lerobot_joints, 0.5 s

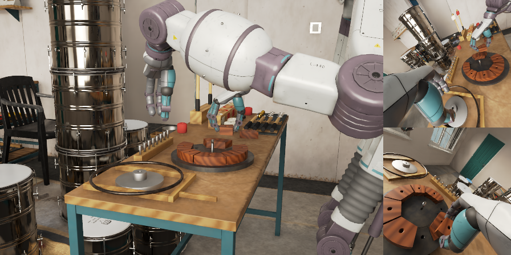R joints 16 24 -41 129 0 -82 33, 450 -12 94, 0 -1 -100, 96 27 0, 46, tips 21 26 153, 29 92 154, 5 93 154. L joints 10 47 10 115 73 -81 -35, 520 401 215, 0 0 -100, -64 76 0, 50, tips 21 -23 153, 29 -93 154, 6 -93 154. Torso joints 540. Camera 103 1283 390, 34 -91 -22, -94 -35 1
{"right_j1.pos": 15.6, "right_j2.pos": 23.9, "right_j3.pos": -41.1, "right_j4.pos": 128.5, "right_j5.pos": -0.1, "right_j6.pos": -81.8, "right_j7.pos": 32.7, "right_grip.pos": 39, "right_thumb_x.pos": 21.2, "right_thumb_y.pos": 26.0, "right_thumb_z.pos": 152.8, "right_index_x.pos": 29.4, "right_index_y.pos": 92.2, "right_index_z.pos": 154.3, "right_middle_x.pos": 5.3, "right_middle_y.pos": 93.0, "right_middle_z.pos": 153.9, "left_j1.pos": 10.1, "left_j2.pos": 47.1, "left_j3.pos": 10.3, "left_j4.pos": 115.0, "left_j5.pos": 73.4, "left_j6.pos": -80.7, "left_j7.pos": -35.1, "left_grip.pos": 42, "left_thumb_x.pos": 21.4, "left_thumb_y.pos": -22.8, "left_thumb_z.pos": 152.9, "left_index_x.pos": 29.4, "left_index_y.pos": -93.0, "left_index_z.pos": 154.3, "left_middle_x.pos": 5.5, "left_middle_y.pos": -93.2, "left_middle_z.pos": 154.3, "t1.pos": 540.1}

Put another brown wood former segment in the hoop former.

{"right_j1.pos": 19.6, "right_j2.pos": 30.4, "right_j3.pos": -45.1, "right_j4.pos": 129.1, "right_j5.pos": 14.7, "right_j6.pos": -74.0, "right_j7.pos": 20.0, "right_grip.pos": 27, "right_thumb_x.pos": 22.8, "right_thumb_y.pos": 47.7, "right_thumb_z.pos": 147.9, "right_index_x.pos": 29.1, "right_index_y.pos": 76.8, "right_index_z.pos": 151.3, "right_middle_x.pos": 5.6, "right_middle_y.pos": 85.4, "right_middle_z.pos": 152.0, "left_j1.pos": 10.1, "left_j2.pos": 47.1, "left_j3.pos": 10.3, "left_j4.pos": 115.0, "left_j5.pos": 73.4, "left_j6.pos": -80.7, "left_j7.pos": -35.1, "left_grip.pos": 42, "left_thumb_x.pos": 21.6, "left_thumb_y.pos": -22.6, "left_thumb_z.pos": 152.9, "left_index_x.pos": 29.4, "left_index_y.pos": -92.4, "left_index_z.pos": 154.3, "left_middle_x.pos": 5.3, "left_middle_y.pos": -93.7, "left_middle_z.pos": 154.3, "t1.pos": 540.1}
